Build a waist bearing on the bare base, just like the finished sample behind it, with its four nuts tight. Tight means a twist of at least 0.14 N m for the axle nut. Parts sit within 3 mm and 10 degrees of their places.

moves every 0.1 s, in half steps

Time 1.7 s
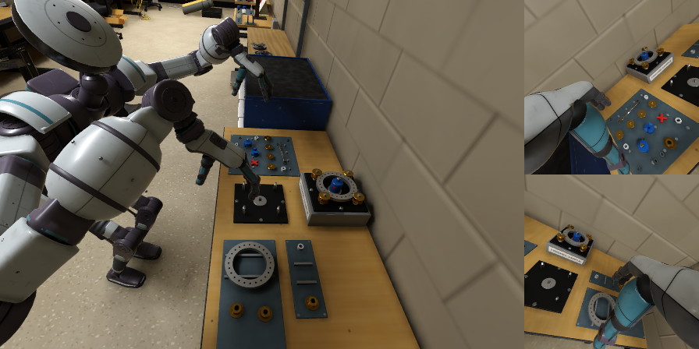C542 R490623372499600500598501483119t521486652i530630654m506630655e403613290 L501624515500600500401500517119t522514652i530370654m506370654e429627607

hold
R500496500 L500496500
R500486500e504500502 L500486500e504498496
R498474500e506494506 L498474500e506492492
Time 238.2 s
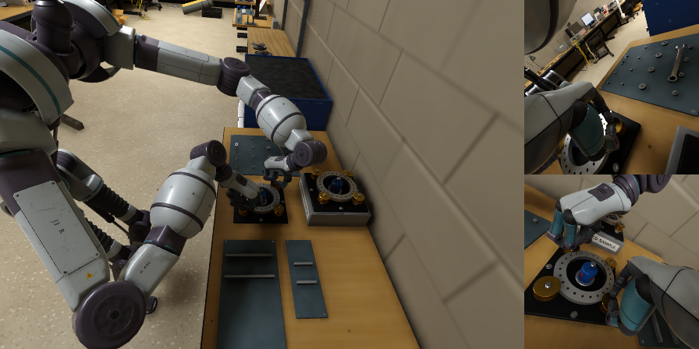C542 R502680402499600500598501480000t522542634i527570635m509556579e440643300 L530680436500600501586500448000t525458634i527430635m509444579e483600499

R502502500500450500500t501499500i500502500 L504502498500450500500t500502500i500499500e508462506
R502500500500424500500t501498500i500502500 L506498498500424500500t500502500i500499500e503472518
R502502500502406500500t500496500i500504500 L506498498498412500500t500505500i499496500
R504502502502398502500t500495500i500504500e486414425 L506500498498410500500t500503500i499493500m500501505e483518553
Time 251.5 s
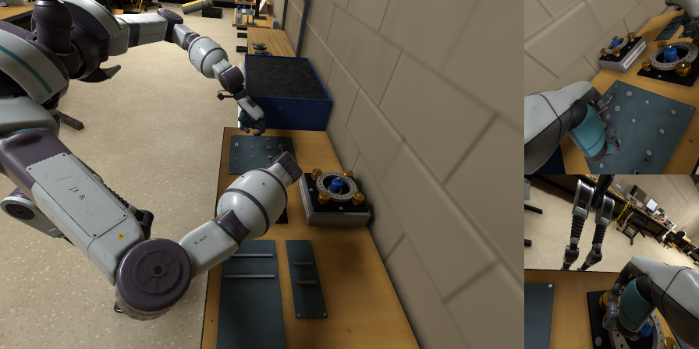C542 R502680404499600499416500555010t524537633i526579635m508554593e465615304 L504666503500600501407499537006t524461634i526423636m509446593e400582590

hold
Ri500497500
R498498500t500503500i501495500
Ri501495500
Rt500504500i501495500
Ri500495500
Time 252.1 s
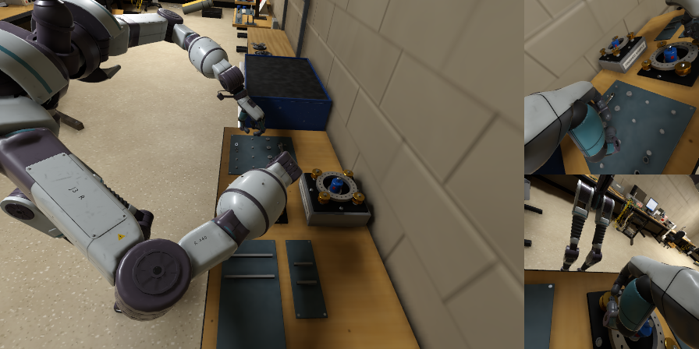C542 R502680404499600499416500555005t525540633i527574636m508554593e465615304 L504666503500600501407499537006t524461634i526423636m509446593e400582590

Rt499503500i500495500
Rt499503500i500495500
R500502500500506500500t500504500i500500499
R502502500500546500500t500504500i500500499
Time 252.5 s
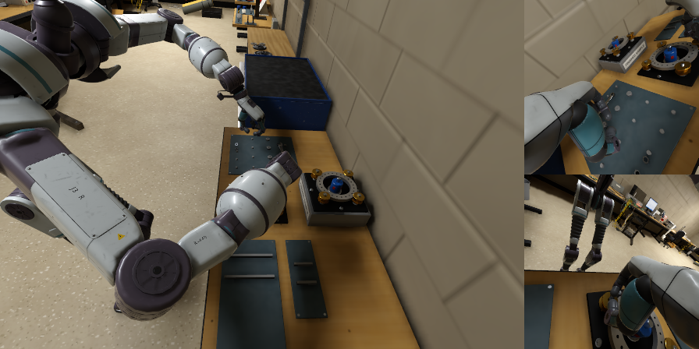C542 R501680404499600499417500556000t524543633i527571636m508554593e465615304 L504666503500600501407499537006t524461634i526423636m509446593e400582590

R504504500500588500500t500501500e446502433
R502504498500606500500t501503498i501495498m500500499
R500502496502606498500i501494498m500500498
R500500498504600498500t502504498m500500497
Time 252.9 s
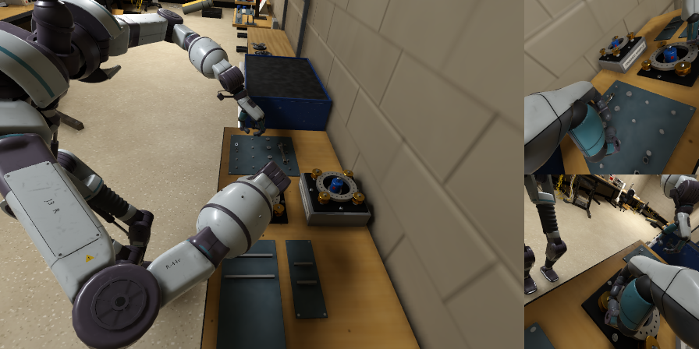C542 R503680404498600498469502595000t523542633i527570635m508554592e454615290 L504666503500600501407499537006t524461634i526423636m509446593e400582590

R498502498504594498500t502505498m500500497
R498502498502588498500t502506497e436522460
R498502498502584498500t503507497i501496498m500500498e433552476
R498504498502582498500
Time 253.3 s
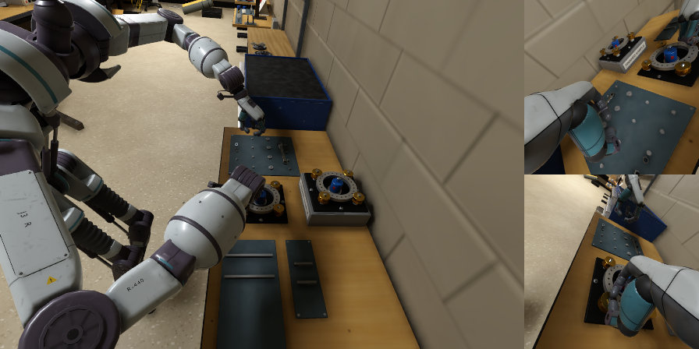C542 R503680403498600499531502595000t522542633i527569635m508554589e441619282 L504666503500600501407499537006t524461634i526423636m509446593e400582590

R496504500502582498500t504508497i501495498
R496502500500582496500t504509496i501494497
R498502502498584496500
R498502502498578498500t504511495i501493497m500500499
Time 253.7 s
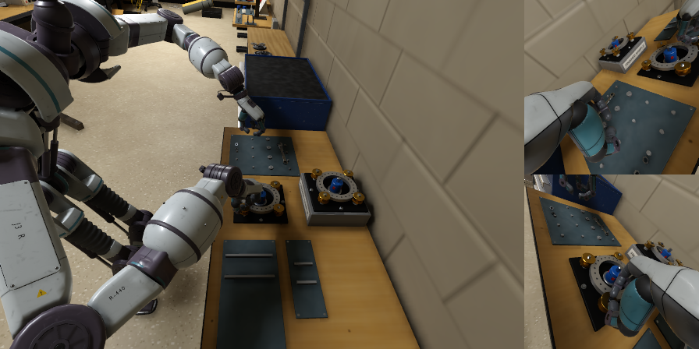C542 R503680402498600500578502562000t522541634i528569635m508554588e434628282 L504666503500600501407499537006t524461634i526423636m509446593e400582590

R498502502498566498500
R498502502498556498500t504512495i501493497
R498502502498550498500i501492496m500500499
R500502504498550500500t505513494
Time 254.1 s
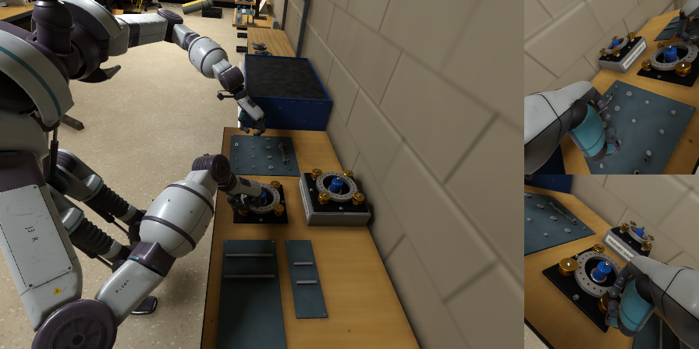C542 R502680402498600501597502525000t522542634i527569635m508554587e433638289 L504666503500600501407499537006t524461634i526423636m509446593e400582590

R500502504498550500500i502491495
R500502504498550500500e521530547
R500502504496550500500t506514493i502490494m500500499
R500502504496550500500e525530554
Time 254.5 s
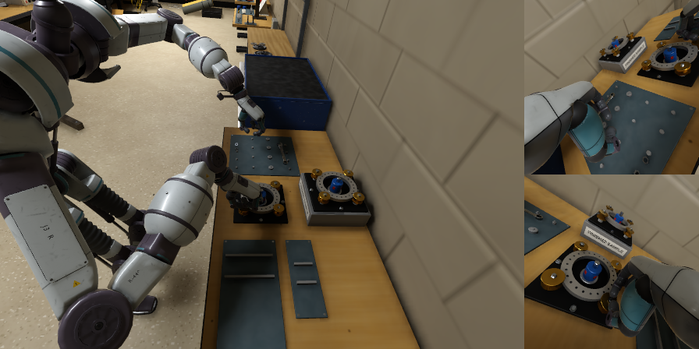C542 R502680402498600501600502490000t521542634i528569636m508554586e436644297 L504666503500600501407499537006t524461634i526423636m509446593e400582590

R500502504498550500500t507516492i502489493
R502502506498540500500
R504502506498522500500
Rt509517491i502488492m500500499
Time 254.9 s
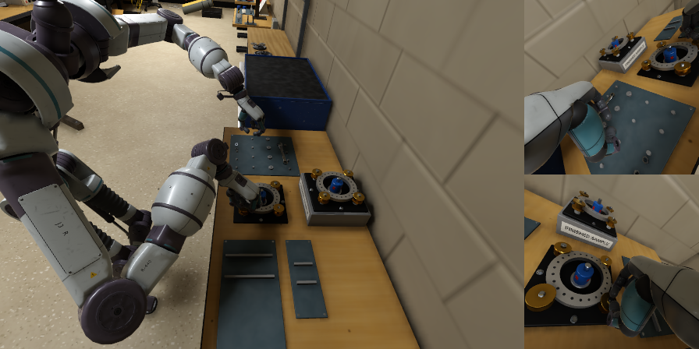C542 R501680401499600501594502465000t519542634i528569635m508554586e437650305 L504666503500600501407499537006t524461634i526423636m509446593e400582590

Rt507517492i503486492
hold
R504502506498500500500t504509496i502493496
R504502506498496500500t500500499i500500499m500500501
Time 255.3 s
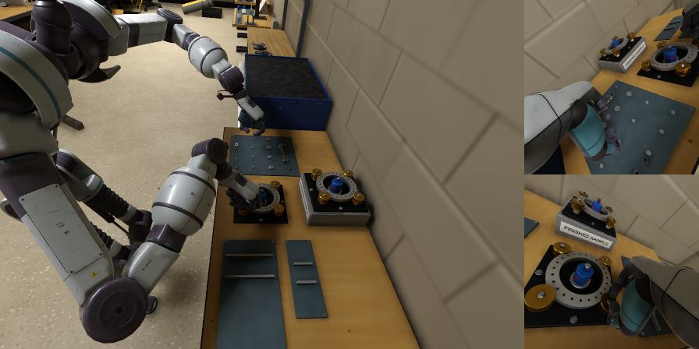C542 R501680401499600500594501465000t519542634i527569636m508554585e438650306 L504666503500600501407499537006t524461634i526423636m509446593e400582590

R504502506500488500500t500499500i500501500
R502502506500482500500
R500500504500464500500t501499500i500502500e496468460
R500500500500436500500t501498500
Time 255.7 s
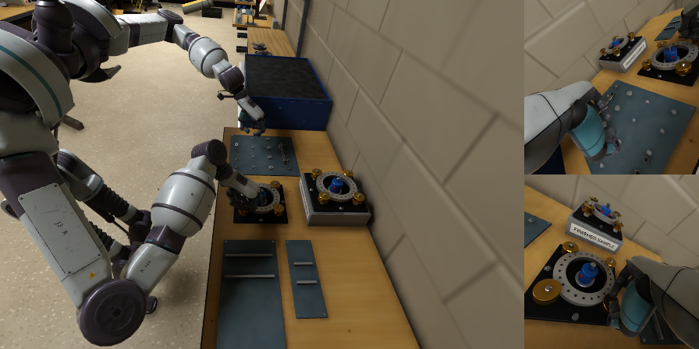C542 R502680403499600499598501479002t519541634i527570636m508554586e438647302 L504666503500600501407499537006t524461634i526423636m509446593e400582590

R500500498500426500500t501495500i499505500
R498502498502438500500t503497500i499506500m500500503
R500500500504462500500t503500500m500500505
R502498500504482500500t503502500m500499504
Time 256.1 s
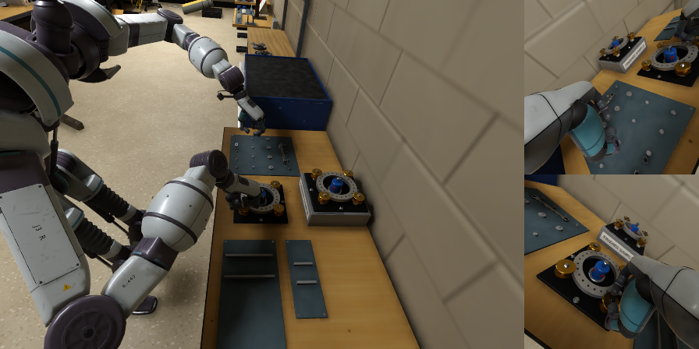C542 R502680402499600499598501520008t521537634i526576635m508554588e435638290 L504666503500600501407499537006t524461634i526423636m509446593e400582590

Rt502502500m500500503
Rm500500503
Rt501501500
Rt501504500i500496500
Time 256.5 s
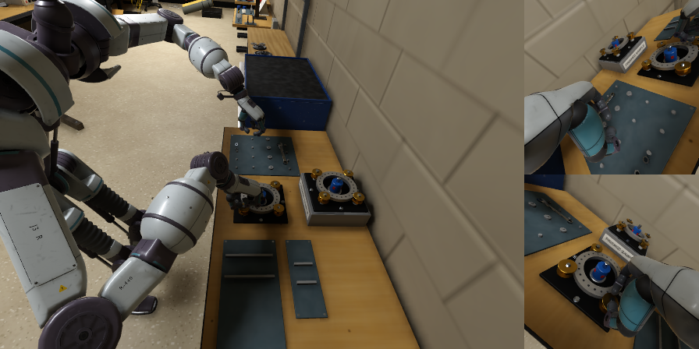C542 R502680402499600500597501523006t523539634i526577635m508554592e434637289 L504666503500600501407499537006t524461634i526423636m509446593e400582590

R498502498500498500500t501505500i501495500
R498502498500496502500i501495500
Rt500500499i501495500
Rt500498500i500495500
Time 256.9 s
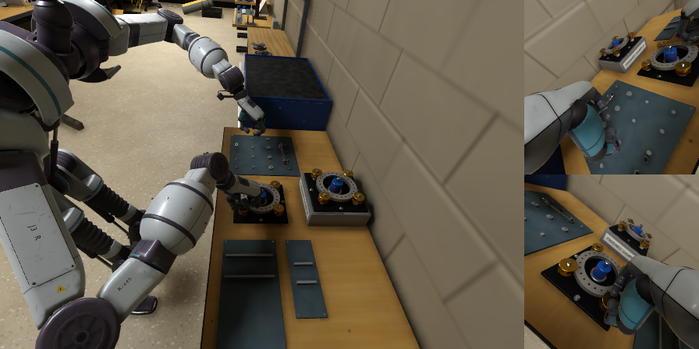C542 R502680402498600500597502525000t524543634i527571636m508554593e434636289 L504666503500600501407499537006t524461634i526423636m509446593e400582590

Rt500499500i499500500
Rt501510495i502491494m500500498
Rt503521489i504482488m500500496
R500500500500508498500t503523487i504479486
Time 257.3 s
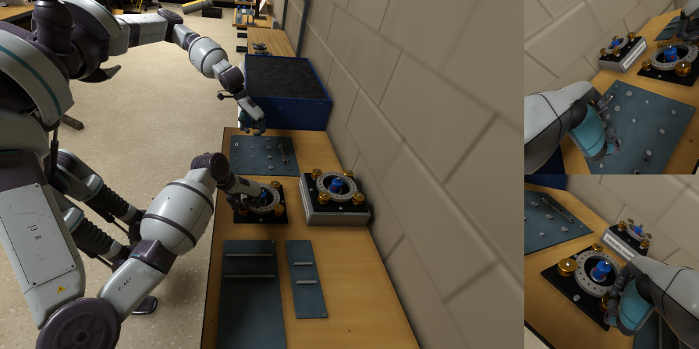C542 R502680402498600500597502524000t524543633i528570636m508554590e434636289 L504666503500600501407499537006t524461634i526423636m509446593e400582590

R502500502500526500500t503524486i504478485m500500496e509518523
R504500502500538500500t504525486i505477485m500500496
R504500502498542500500i504476484m500500496
R504500502498544500500t505526485m500500496
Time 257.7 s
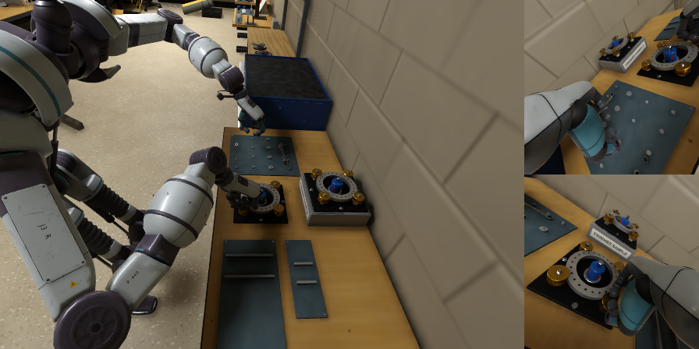C542 R502680402498600500600502499000t523543634i527570636m509554585e436641294 L504666503500600501407499537006t524461634i526423636m509446593e400582590

R502502500498546500500
R502502500498546500500t505528483i505476482m500500496e513534549
R502502500498544500500
R502502500498536500500t507529482i505474481m500501497
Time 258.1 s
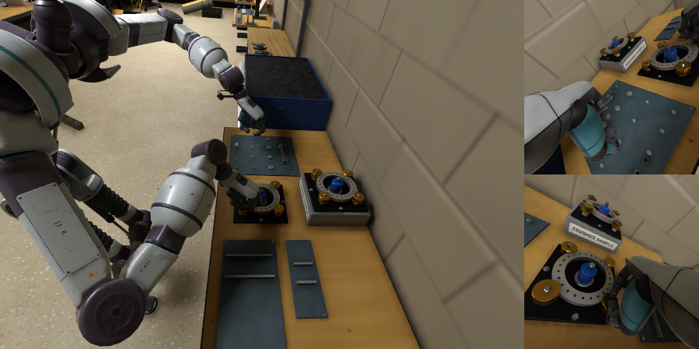C542 R501680402498600500595502470000t520543634i528570637m509554581e438648304 L504666503500600501407499537006t524461634i526423636m509446593e400582590

hold
Rt509530481i505473480m500501498
hold
hold
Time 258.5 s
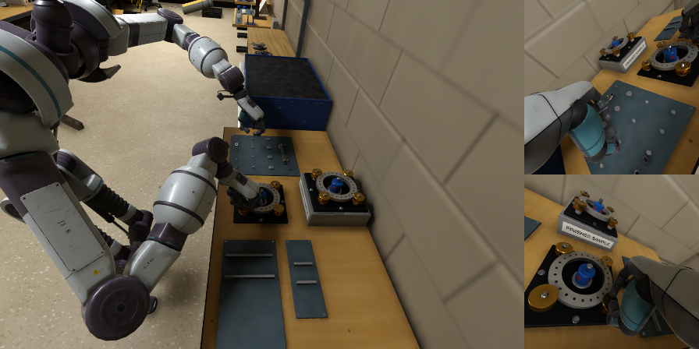C542 R501680402498600500594502465000t520543634i528570637m509555579e438650307 L504666503500600501407499537006t524461634i526423636m509446593e400582590

Rt505516492i502485491 L496494508
R504502498t499500500i500499500m500500501 L487486519
Rt500499500i500501500 L472478540
L456472562
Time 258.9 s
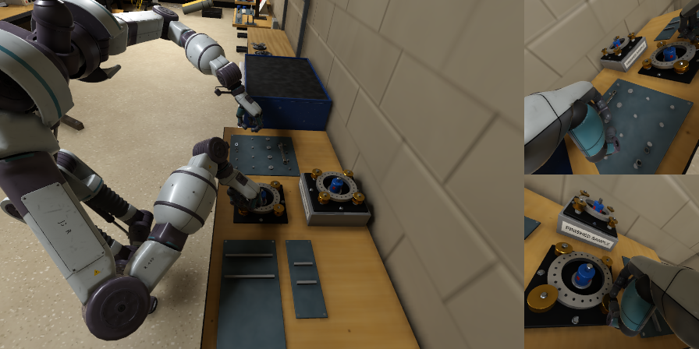C542 R502680402498600500594502465001t520541634i528570637m509555580e438650307 L500663508500600501407499537006t524461634i526423636m509446593e395580591

Rt500499500i500503500 L441470581
Rt500499500 L432470594
Rt501495500i500505500m500500501 L428474602
Rt503492499i499508499m500499506 L428478602
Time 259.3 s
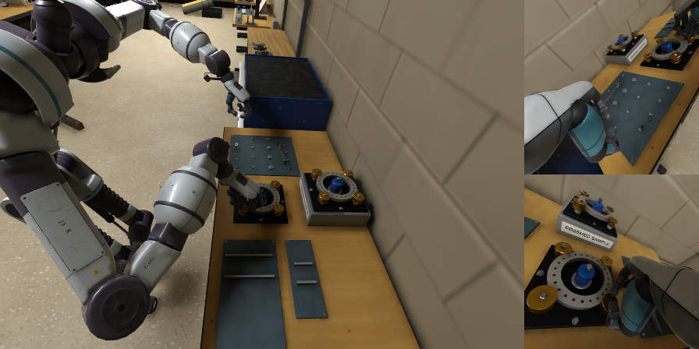C542 R502680402498600500594502465006t520538634i528574637m509555580e438650307 L486657528500600501407500537006t524461634i526423636m509446593e371572594

R500500500500492500500t504494499m500498509 L432486592
R500496500500478500500t503499499i499504499m500499509 L443492579e410474493
R500492500500456500500t502502500m500500507e495462448 L460498558
R500486506502440500500t501503500e494448438 L476504537
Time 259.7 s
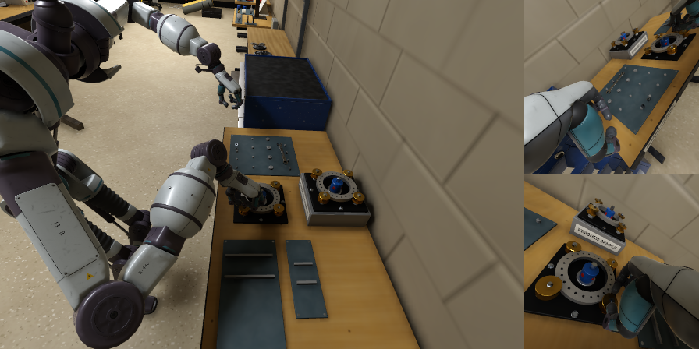C542 R502679402498600499599502485011t524536633i526580635m509554591e438647302 L475655542500600501407500537006t524461634i526423636m509446593e352566593

R496472538502444500500m500501503e512462473 L487506517
R489466580502456500500e537492524
R485470615502470500500m500500501e556516571
R484480629502480500500e560528598
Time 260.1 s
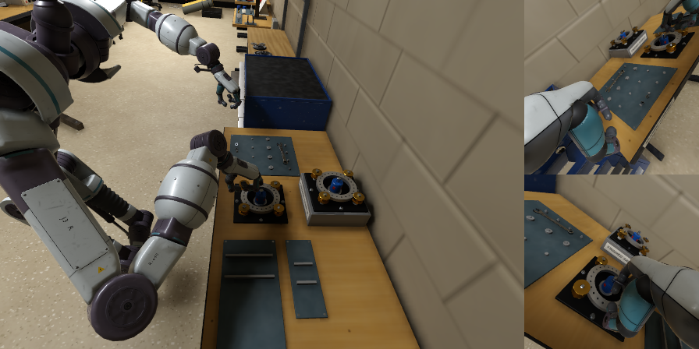C542 R500673419498600499599502514010t524537633i526580635m509554593e444643304 L474656544499600501407499537006t524461634i526423636m509446593e350565593

R482488635502486500500e557530612
R482494633500486500500e551528617
R482498633500486500500e545522617 L500498498
R482502633502486500500e539518617
